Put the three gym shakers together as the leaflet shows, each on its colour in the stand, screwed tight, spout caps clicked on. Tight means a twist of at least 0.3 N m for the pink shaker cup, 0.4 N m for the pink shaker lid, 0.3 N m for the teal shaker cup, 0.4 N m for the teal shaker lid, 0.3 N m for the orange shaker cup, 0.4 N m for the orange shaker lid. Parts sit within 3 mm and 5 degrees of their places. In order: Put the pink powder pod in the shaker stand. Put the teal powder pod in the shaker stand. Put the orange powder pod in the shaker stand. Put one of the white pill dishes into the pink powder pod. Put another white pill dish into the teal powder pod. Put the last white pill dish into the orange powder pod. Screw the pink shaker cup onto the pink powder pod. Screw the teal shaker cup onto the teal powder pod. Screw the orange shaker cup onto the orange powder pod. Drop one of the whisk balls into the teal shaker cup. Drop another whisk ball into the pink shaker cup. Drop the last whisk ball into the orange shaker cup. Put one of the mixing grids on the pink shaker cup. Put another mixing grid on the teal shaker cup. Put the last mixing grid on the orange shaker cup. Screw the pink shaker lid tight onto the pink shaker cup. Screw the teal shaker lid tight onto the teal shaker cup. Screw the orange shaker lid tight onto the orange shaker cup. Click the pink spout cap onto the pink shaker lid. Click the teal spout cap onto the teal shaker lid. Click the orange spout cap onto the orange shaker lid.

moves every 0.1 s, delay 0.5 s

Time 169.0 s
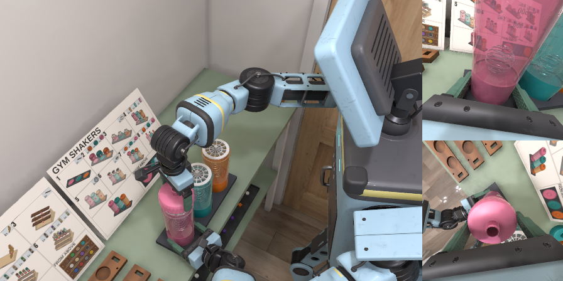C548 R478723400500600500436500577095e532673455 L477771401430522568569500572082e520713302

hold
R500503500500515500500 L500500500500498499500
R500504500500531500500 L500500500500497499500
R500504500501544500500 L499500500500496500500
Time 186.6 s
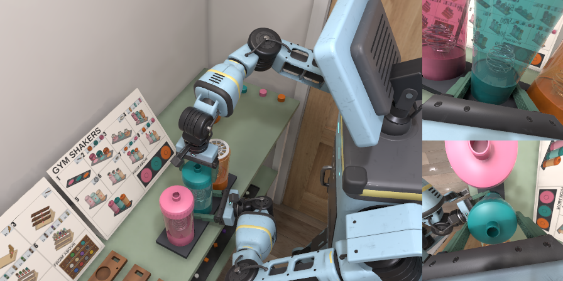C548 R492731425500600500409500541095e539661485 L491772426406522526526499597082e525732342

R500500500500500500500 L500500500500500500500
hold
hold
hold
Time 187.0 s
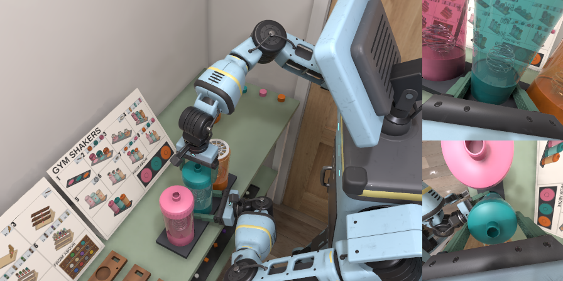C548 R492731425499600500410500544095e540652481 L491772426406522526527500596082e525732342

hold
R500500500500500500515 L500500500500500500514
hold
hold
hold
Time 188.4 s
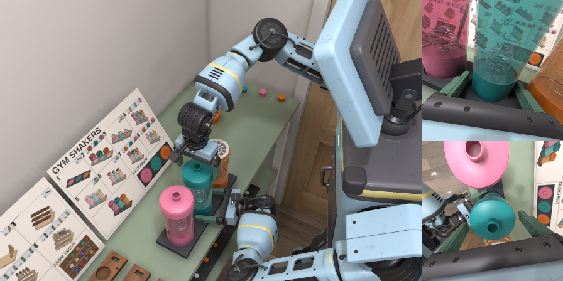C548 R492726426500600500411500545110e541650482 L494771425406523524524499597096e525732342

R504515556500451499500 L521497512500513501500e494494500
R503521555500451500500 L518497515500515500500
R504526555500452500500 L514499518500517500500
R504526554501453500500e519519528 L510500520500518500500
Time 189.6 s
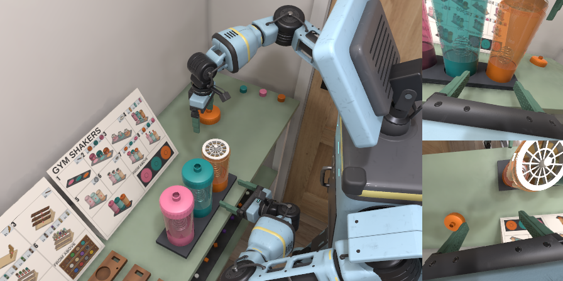C548 R496731485500600500472500404110e563663521 L518767435423522560562500579096e522729340

R504528547500459500500
R504527547500460500500
R503526545500462500500
R502522536500469501500
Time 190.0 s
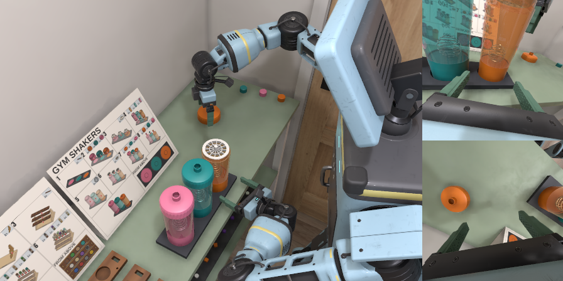C548 R497744507500600499536499407110e569672527 L519767438429523567569500573096e521726340

R501515524500478501500
R501507512501489500500
hold
hold
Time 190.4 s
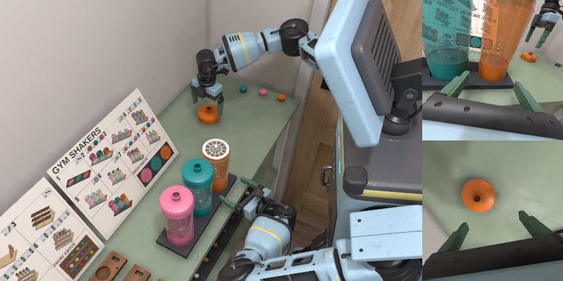C548 R498756527501600500583499444110e572679529 L519767438430523568569500572096e521726340

hold
hold
R501503500 L495502505
R502508499 L489504511
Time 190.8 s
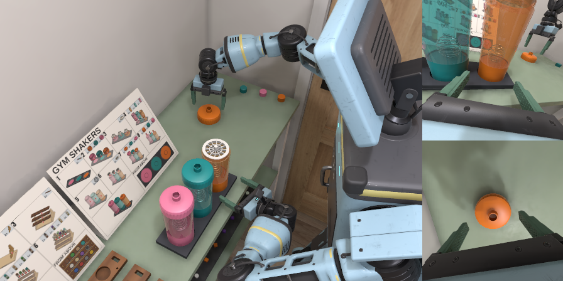C548 R499763538500600500597500475110e572684529 L519767438430523567569500572096e521726340

R501516500 L484505516
R500523500e494508496 L481506518
R500526500e493510495 L480507519
R500525500e494511495 L480506519
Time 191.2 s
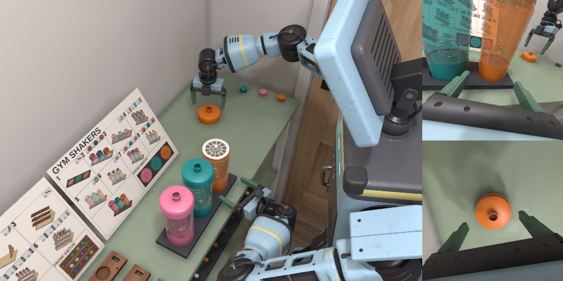C548 R499764538500600500597500475110e572684529 L518767439430523567569500572096e521726340

R500516500 L484504516
R500506500 L489504511
L494502506
hold
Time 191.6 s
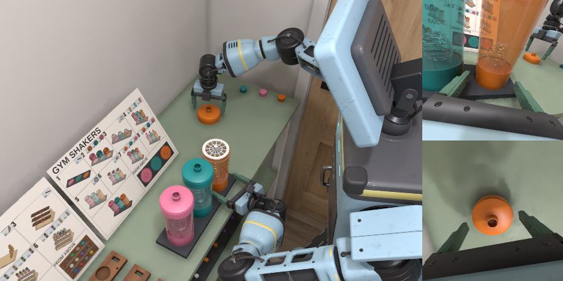C548 R500771538500600500597500475110e571686528 L511769445430523567569500572096e521726343

hold
hold
hold
hold
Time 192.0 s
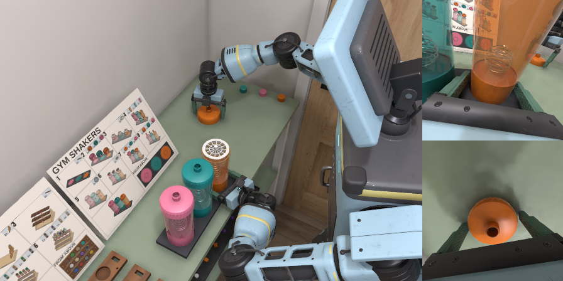C548 R499777538500600500597500475110e569690527 L505771452430523567569500572096e521725348

hold
L501501499
hold
L500500500
hold
R500500500500500500475 L500500500500500500476
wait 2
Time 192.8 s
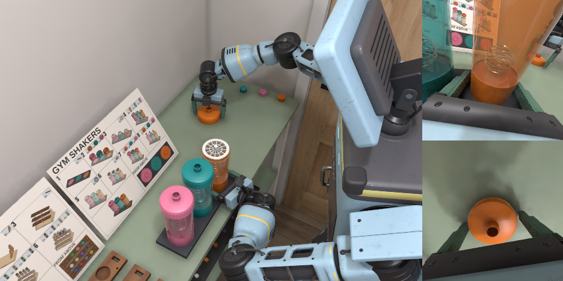C548 R499776538500600500597500475110e569690527 L505771452430523567569500572096e521725349

L500500500
R500498500
R500488499500499500500
R500474496500497500500
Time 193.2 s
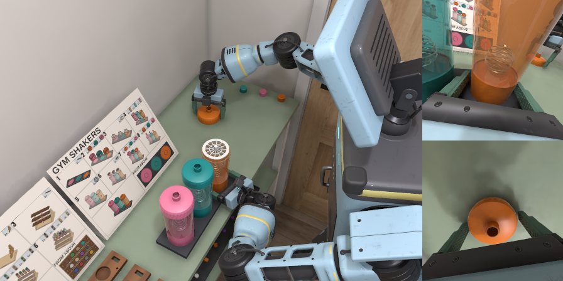C548 R499776538500600500597500475100e569690527 L505771451430523567569500572091e521725349

R501458489500491500500
R502448482500485500500
R502445472499477500500
R502447462499469499500
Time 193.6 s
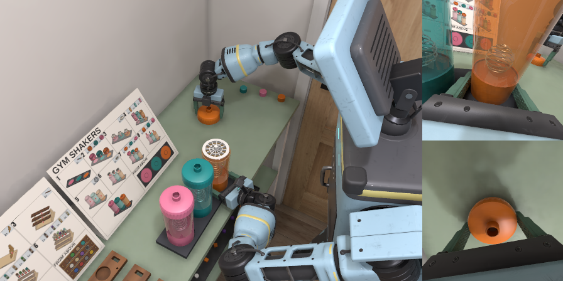C548 R500776538500600500597500475095e569690527 L505771451430523567569500572083e521725349

R503452455500463499500
R504456450500459499500e500478498
R503460445500455500500
R503464442500452500500
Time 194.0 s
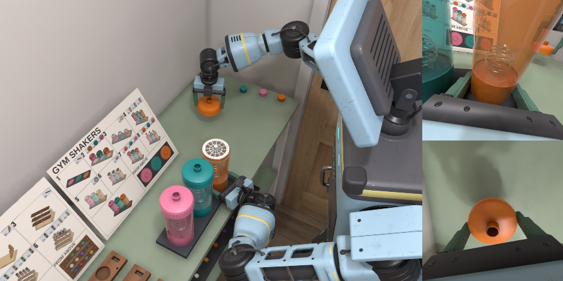C548 R500754530499600500600501497095e575679531 L505771451430523567569500572083e521725349

R504469440500451499500
R504472440500451499500
R504474439499450499500e479485484
R504476439499450499500e478484481
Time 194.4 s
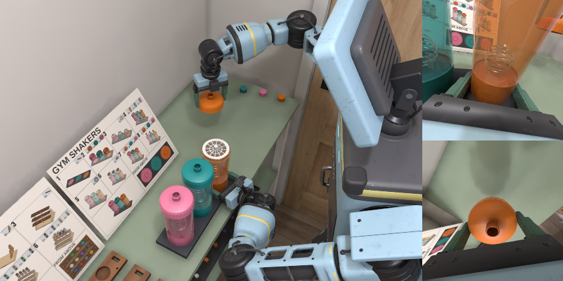C548 R501737513500600501589500545095e576672531 L505771451430523567569500572083e521725349

R504480440500449500500e475488478
R504484440500450500500e475491476
R504496446500456499500e475497476
R502504455500463500500e478501478
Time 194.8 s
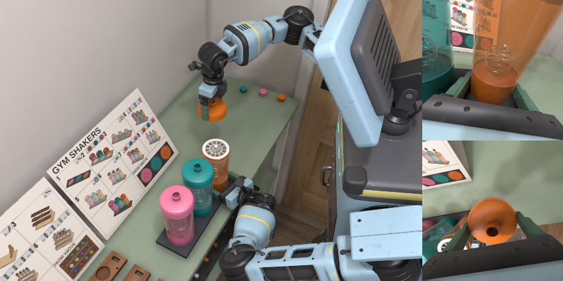C548 R503724487499600501535500594095e571666527 L505771451430523567569500572083e521725349

R501514470499475500500e484506486
R501517485499487500500
R501512495
R500504499
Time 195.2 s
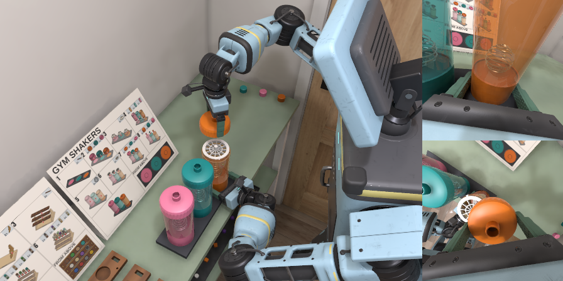C548 R506716459500600501456499590095e558660515 L505771451430523567569500572083e521725349

hold
hold
hold
R500502501500493500500
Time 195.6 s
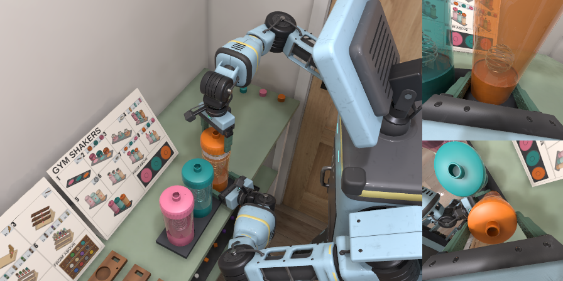C548 R506722450500600500435500576095e553662511 L505771451430523567569500572083e521726349

R500506502500487500500
R501513502500491500500
R501518501500497500500
R500517500
R500512500
